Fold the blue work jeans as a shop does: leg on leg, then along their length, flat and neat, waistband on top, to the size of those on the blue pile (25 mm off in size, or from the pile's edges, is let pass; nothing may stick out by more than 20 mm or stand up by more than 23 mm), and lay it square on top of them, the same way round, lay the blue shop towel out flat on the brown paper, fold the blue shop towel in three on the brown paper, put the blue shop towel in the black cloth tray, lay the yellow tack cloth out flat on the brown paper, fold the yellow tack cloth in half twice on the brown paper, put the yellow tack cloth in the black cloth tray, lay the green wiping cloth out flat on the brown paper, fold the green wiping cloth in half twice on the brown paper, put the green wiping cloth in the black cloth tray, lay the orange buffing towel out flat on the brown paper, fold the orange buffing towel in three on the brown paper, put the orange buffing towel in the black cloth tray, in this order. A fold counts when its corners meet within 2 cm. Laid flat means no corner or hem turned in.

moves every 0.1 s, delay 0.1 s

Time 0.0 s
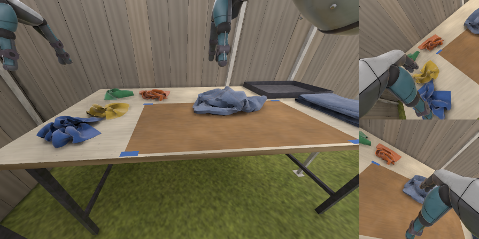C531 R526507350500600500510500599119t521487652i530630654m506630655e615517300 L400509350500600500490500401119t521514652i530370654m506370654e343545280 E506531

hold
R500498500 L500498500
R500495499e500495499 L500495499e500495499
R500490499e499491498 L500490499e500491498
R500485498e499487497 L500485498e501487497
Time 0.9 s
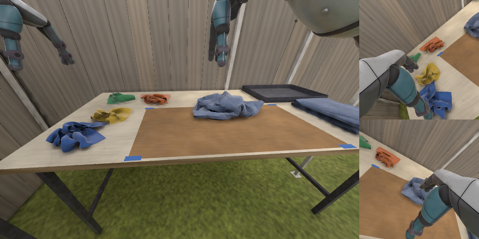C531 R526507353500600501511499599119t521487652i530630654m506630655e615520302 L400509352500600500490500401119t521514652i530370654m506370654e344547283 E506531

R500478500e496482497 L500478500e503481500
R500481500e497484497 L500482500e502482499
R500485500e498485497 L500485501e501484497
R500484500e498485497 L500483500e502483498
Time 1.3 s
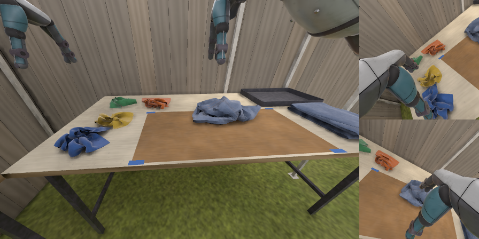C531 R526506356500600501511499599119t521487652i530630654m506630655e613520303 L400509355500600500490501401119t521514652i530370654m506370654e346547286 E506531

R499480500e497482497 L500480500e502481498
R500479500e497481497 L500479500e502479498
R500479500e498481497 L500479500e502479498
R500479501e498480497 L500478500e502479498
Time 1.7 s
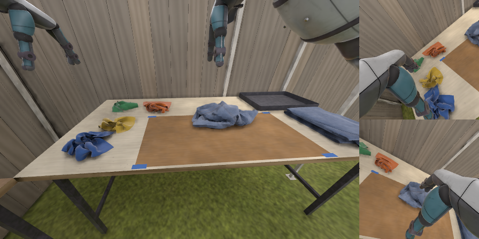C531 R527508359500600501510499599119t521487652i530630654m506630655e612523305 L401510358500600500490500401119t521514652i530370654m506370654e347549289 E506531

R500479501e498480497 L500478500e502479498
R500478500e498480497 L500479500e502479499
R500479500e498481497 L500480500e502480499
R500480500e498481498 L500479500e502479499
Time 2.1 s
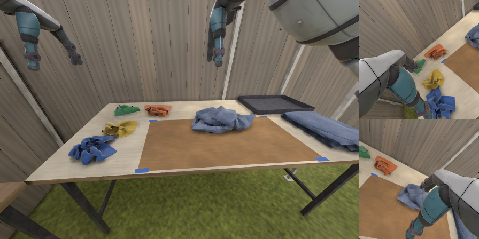C531 R527508362500600501510499599119t521487652i530630654m506630655e612524306 L401511361500600500490500401119t521514652i530370654m506370654e348550291 E506531

R500478500e498480497 L500478501e502478499
R500477500e498479498 L500478501e501478499
R500481500e498483498 L500481500e501481499
R500484500e498485498 L500483500e501483499
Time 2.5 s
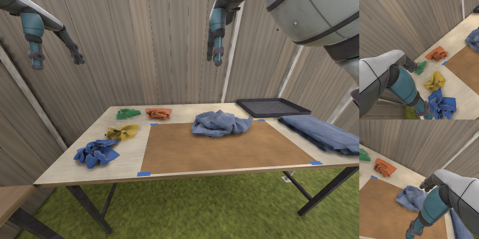C531 R527508364500600501511499599119t521487652i530630654m506630655e611524307 L401510363500600500490500401119t521514652i530370654m506370654e349549293 E506531

R500483501e498484498 L500483500e502483500
R500482501e498483498 L500482500e502483499
R500479500e498481498 L500479500e501480499
R500482499e498483498 L500482500e501482499
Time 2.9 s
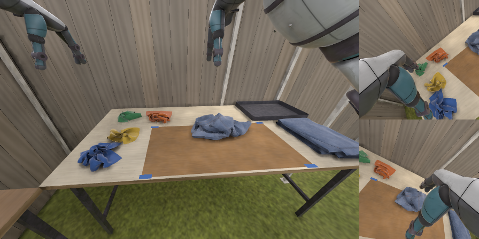C531 R527509366500600501510499599119t521487652i530630654m506630655e610525308 L401511365500600501490501401119t521514652i530370654m506370654e350550294 E506531

R500483499e498484499 L500483500e501483499
R500482500e498483498 L500482500e501482498
R500479501e498481498 L500480500e501479498
R500478500e498480498 L500478500e502479499
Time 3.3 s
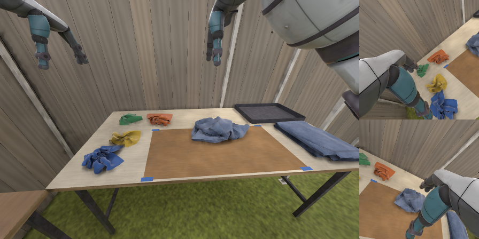C531 R527509368500600501510499599119t521487652i530630654m506630655e610526310 L402511367500600501490501401119t521514652i530370654m506370654e351550296 E506531

R500478500e498480497 L500477500e503478500
R500480500e498481497 L501480500e502480498
R500484501e499483496 L501484501e500481496
R500489501e500487496 L500489501e499485495
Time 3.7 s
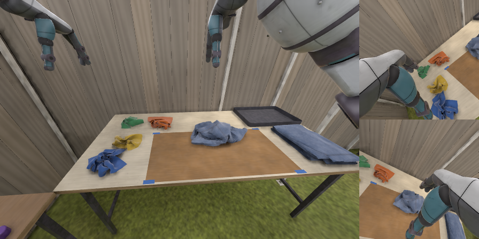C531 R528510371500600501510499599119t521487652i530630654m506630655e609528312 L402513370500600501490501401119t521514652i530370654m506370654e352552299 E506531

R501494501 L499493501
R500498501499500500500e499497500 L500498501499500500500e501496500
R500500501
R500498501 L500498501
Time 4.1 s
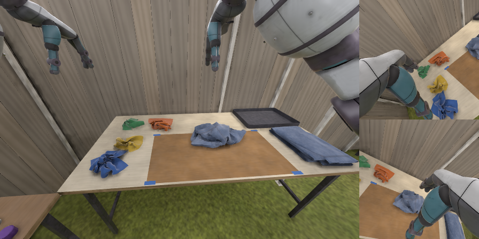C531 R528513373500600500510500599119t521487652i530630654m506630655e609530313 L402515372500600499490499401119t521514652i530370654m506370654e352552299 E506531

hold
hold
hold
E492503
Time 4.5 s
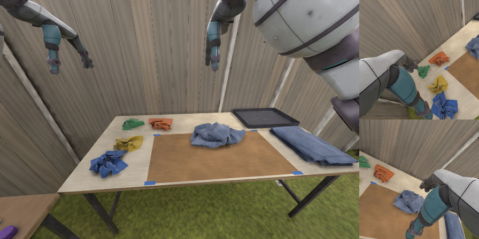C531 R528513373500600500510500599119t521487652i530630654m506630655e609529313 L402515373500600499490499401119t521514652i530370654m506370654e353552299 E506531

E468510
E436520
E407529
E392533
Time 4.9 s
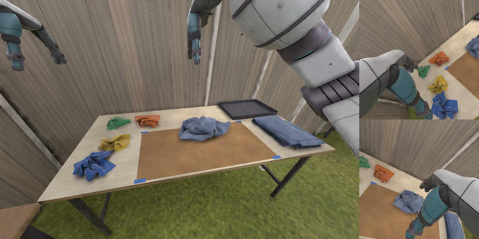C534 R504512377500600500494500600119t521487652i530630654m506630655e594528330 L380514355500600500506500400119t521514652i530370654m506370654e343551275 E496534

E396532
E420525
hold
hold
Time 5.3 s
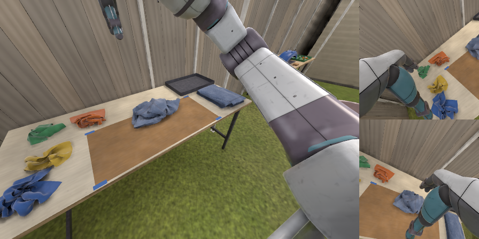C541 R445510368500600500454500589119t521487652i530630654m506630655e546526361 L340512298500600500546500411119t521514652i530370654m506370654e339549209 E472541

hold
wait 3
L500500500
hold
B501497501
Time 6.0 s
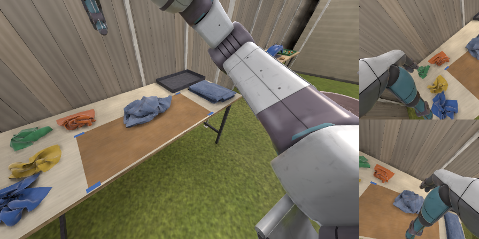C542 R439510366500600500451500587119t521487652i530630654m506630655e540526363 L337512292500600500550500413119t521514652i530370654m506370654e340548203 E470542

B502494502
B502491503
B503487503
B504483504
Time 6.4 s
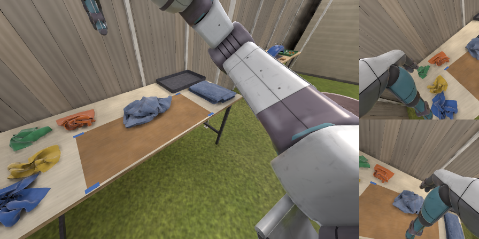C542 R439510366500600500451500587119t521487652i530630654m506630655e540526363 L337512292500600500550500413119t521514652i530370654m506370654e340548203 E470542

B505480505
B506478506
B507475507
B507473508
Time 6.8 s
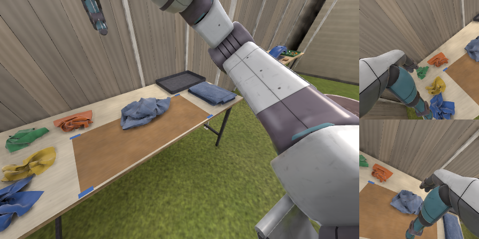C542 R439509366500600500451500587119t521487652i530630654m506630655e540526362 L337512292500600500550500413119t521514652i530370654m506370654e339548202 E470542

B508470508
B509468508
B509466509
B509465510
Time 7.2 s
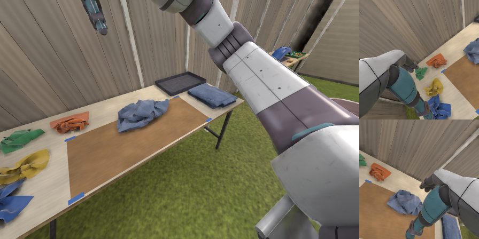C542 R439509366500600500451500587119t521487652i530630654m506630655e540526362 L337512292500600500550500413119t521514652i530370654m506370654e339548202 E470542

B510464510
B510463510
B510462511
B510461511
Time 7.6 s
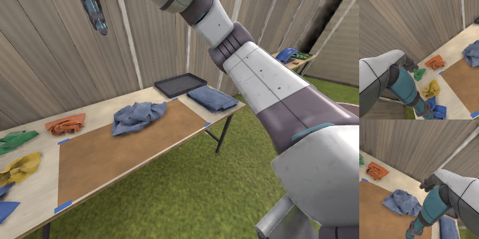C542 R439509366500600500451500587119t521487652i530630654m506630655e540526362 L337512292500600500550500413119t521514652i530370654m506370654e339548202 E470542

B511461510
B511462510
B510463510
B509463510
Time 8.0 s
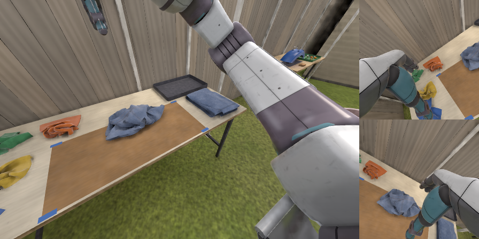C542 R439509366500600500451500587119t521487652i530630654m506630655e539526362 L337511292500600500550500413119t521514652i530370654m506370654e338548202 E470542

B509464510
B509466510
B509468509
B508470508
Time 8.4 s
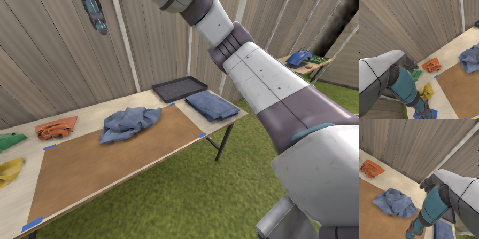C542 R439509366500600500451500587119t521487652i530630654m506630655e539526362 L337511292500600500550500413119t521514652i530370654m506370654e338548202 E470542

B507472507
B507475507
B506478506
B505481505
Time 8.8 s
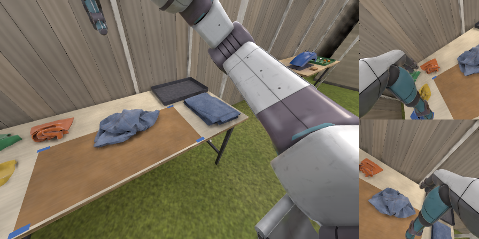C542 R439510366500600500451500587119t521487652i530630654m506630655e540526362 L337511292500600500550500413119t521514652i530370654m506370654e339548202 E470542

B504484505
B504487504
B503490503
B501494501
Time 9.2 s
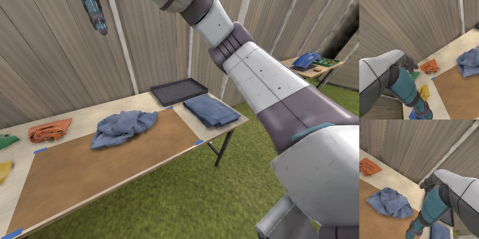C542 R439509366500600500451500587119t521487652i530630654m506630655e540526363 L337511292500600500550500413119t521514652i530370654m506370654e340548202 E470542

B500497501
hold
hold
hold
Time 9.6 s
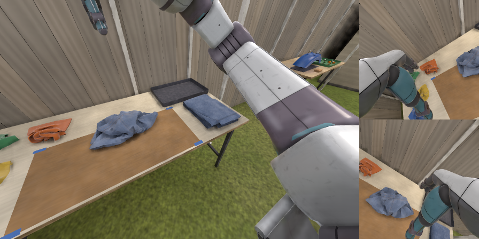C542 R439509366500600500451500587119t521487652i530630654m506630655e540526363 L337511292500600500550500413119t521514652i530370654m506370654e340548203 E470542

hold
hold
hold
hold
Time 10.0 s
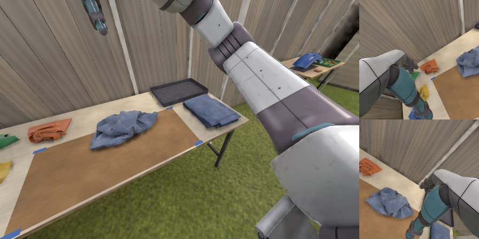C542 R439510366500600500451500587119t521487652i530630654m506630655e540526363 L337512292500600500550500413119t521514652i530370654m506370654e340548203 E470542

hold
E505500
E527500
E558500
E586500
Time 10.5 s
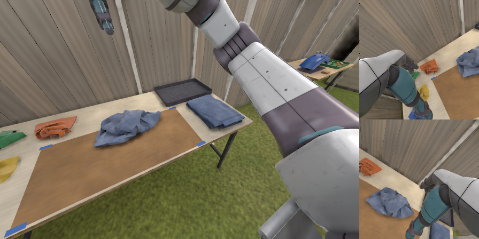C542 R447509369500600500456500590119t521487652i530630654m506630655e548526361 L341512301500600500544500410119t521514652i530370654m506370654e339548212 E473542

E598500
E589500
E561500
hold
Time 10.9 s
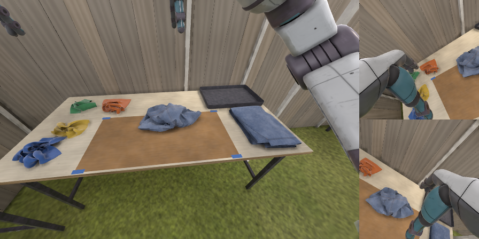C542 R503509378500600500493500600119t521487652i530630654m506630655e593526332 L379512355500600500507500400119t521514652i530370654m506370654e343548274 E496542

hold
hold
hold
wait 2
R505515507e514499493 L510514509e494497491
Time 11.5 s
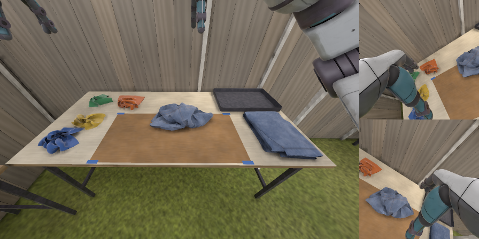C542 R514509377500600500500500600119t521487652i530630654m506630655e600526325 L388512364500600500500500400119t521514652i530370654m506370654e346548285 E500542

R511529514e527498486 L519528519e489493484
R515535517e531498484 L523534523e490493485
R515535517e528498484 L523535522
R514535517 L522535522
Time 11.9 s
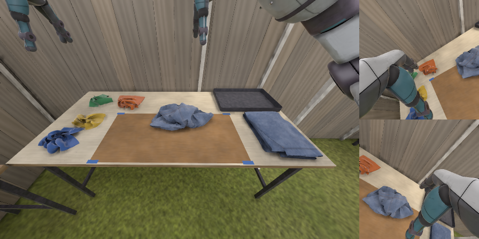C542 R517519382501600500500500600119t521486652i530630654m506630655e609525320 L395521370500600499500499400119t521514652i530370654m506370654e344546281 E500542

R514535517e517516492 L521535523e505513507
R514536517 L521535523
R514534516 L522534522
R514534515 L523533521
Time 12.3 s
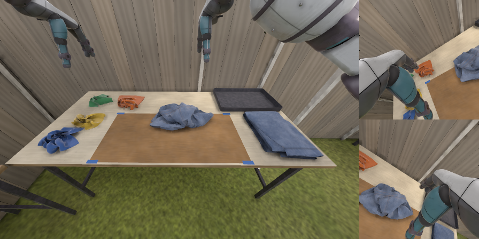C542 R523534389500600500500500600119t521486652i530630654m506630655e617530316 L404536380500600499500499400119t521514652i530370654m506370654e346551284 E500542

R514535516 L523533521
R514536516e511517493 L522534521
R513536517 L522534521
R513533516 L522533521
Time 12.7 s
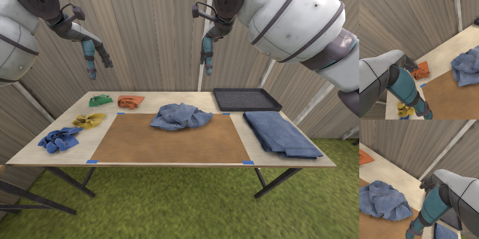C542 R529550396500600499500501600119t521486652i530630654m506630655e621539314 L414551389500600499500499400119t521514652i530370654m506370654e351558290 E500542

R514534516e505525496 L522533522
R514534516 L521533523
R512535516 L522533523
R512534516 L522534522
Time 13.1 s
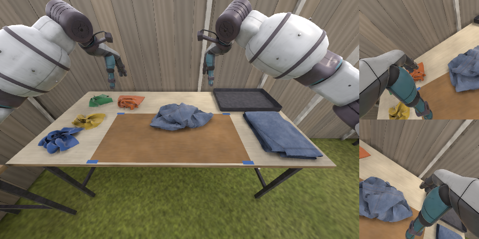C542 R535565403500600499500501600119t521486652i530630654m506630655e623548312 L424565399500600499500499400119t521514652i530370654m506370654e357564296 E500542

R512534516 L522534522
R513534516e505513495 L521534522
R515534517 L522534521501501500500
R515535516 L522533522
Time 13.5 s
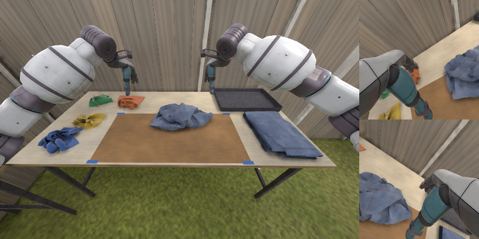C542 R541580410500600499500501600119t521486652i530630654m506630655e625555310 L434580408500600499500499400119t521514652i530370654m506370654e365571302 E500542

R513532515 L520530521
R508521509 L512519512
L504506504
hold
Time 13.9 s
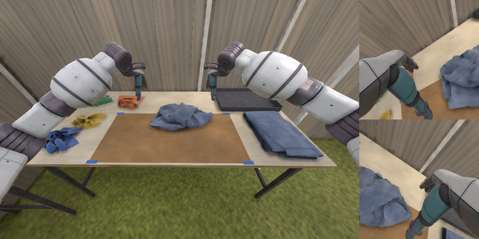C542 R546593416500600499500501600119t521486652i530630654m506630655e625560308 L442592416500600499499499400119t521514652i530370654m506370654e372577306 E500542

hold
L499500499
hold
R501501502 L500501501
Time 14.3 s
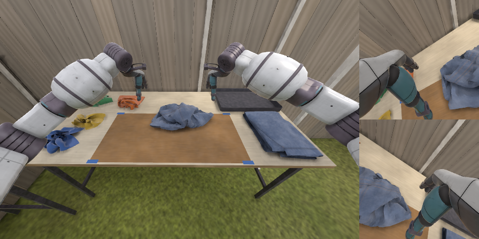C542 R546592416500600500500500600119t521486652i530630654m506630655e626561309 L442592417500600500499500400119t521514652i530370654m506370654e372577306 E500542

R500501502
L500500500
hold
hold
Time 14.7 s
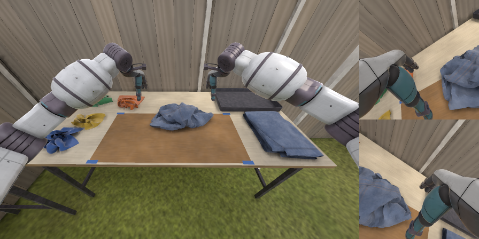C542 R546593417500600500500500600119t521486652i530630654m506630655e625561309 L441592417500600500499500400119t521514652i530370654m506370654e372577306 E500542

B501500500
B510500500
B524500499
B539501498
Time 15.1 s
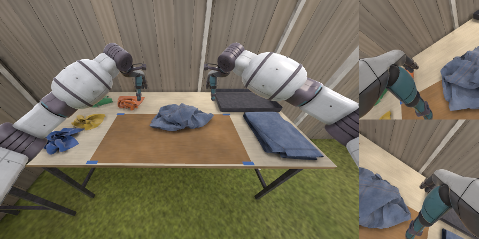C542 R546592417500600501500499600119t521486652i530630654m506630655e625561309 L442591417500600500499500400119t521514652i530370654m506370654e372577307 E500542

B548501498
R500506506 B548501498
B539500498
B524500499
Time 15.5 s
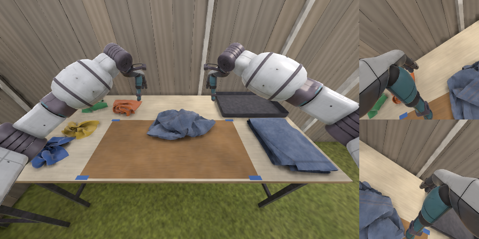C542 R546594416500600499500501600119t521486652i530630654m506630655e626560304 L442594416500600499499499400119t521514652i530370654m506370654e372577301 E500542

hold
hold
hold
hold
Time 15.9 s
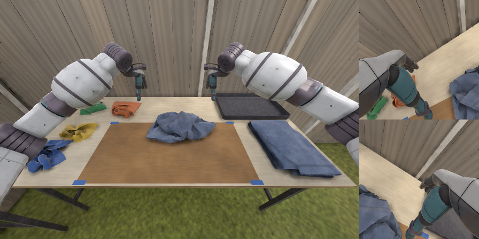C542 R546592417500600500500500600119t521486652i530630654m506630655e626561310 L442592417500600500499500400119t521514652i530370654m506370654e372577307 E500542

hold
hold
hold
hold
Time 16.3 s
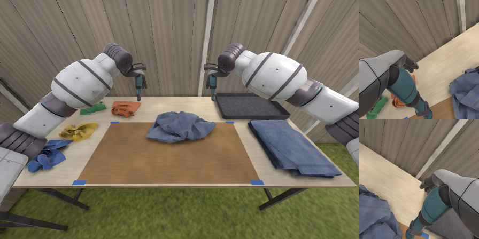C542 R546593416500600500500500600119t521486652i530630654m506630655e626561308 L442593416500600500499500400119t521514652i530370654m506370654e372577305 E500542

hold
hold
R501506512500494500500 L501506505500505500500
R503510523500488500500 L501510508500509500500
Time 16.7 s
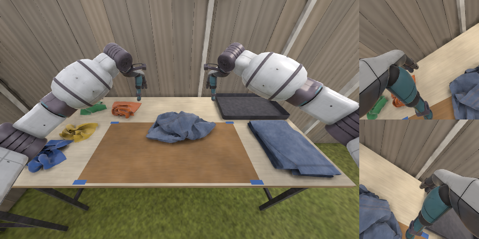C542 R546593417500600500499500600119t521486652i530630654m506630655e626561309 L442592417500600500498500400119t521514652i530370654m506370654e372577306 E500542

R504512527500486500500 L501512508500511500500
R503511527500486500500 L502512507500511500500
R503511526501487501500 L501512507500511500500
R504510526501487501500 L501512508500511499500
